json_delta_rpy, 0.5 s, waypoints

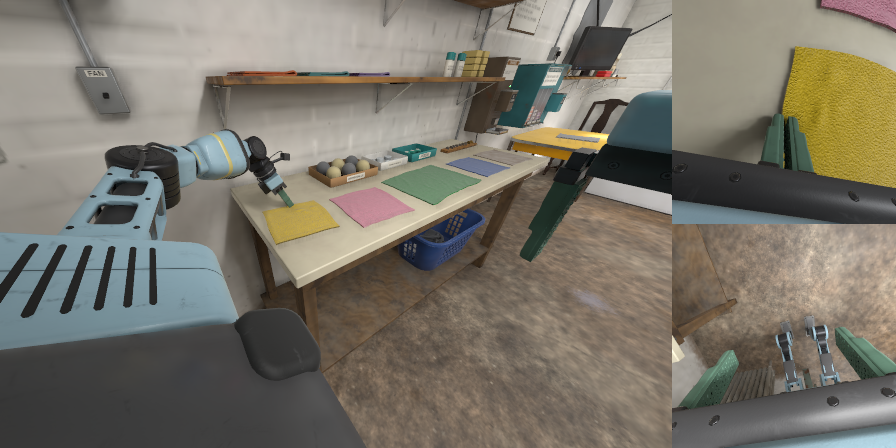R 430 40 1118, 0 0 -100, 0 -100 0, 110. L 456 742 877, 42 -15 -89, -13 -99 10, 4. Camera 191 73 1245, 48 69 -55, 82 -57 0

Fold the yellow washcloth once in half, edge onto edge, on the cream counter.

{"right": {"position": {"x": 0.1, "y": 0.4, "z": 0.0}}, "left": {"position": {"x": -2.8, "y": -5.7, "z": 0.7}, "rotation": {"roll": 0.8, "pitch": 0.3, "yaw": 0.0}, "grip": 0.04}}
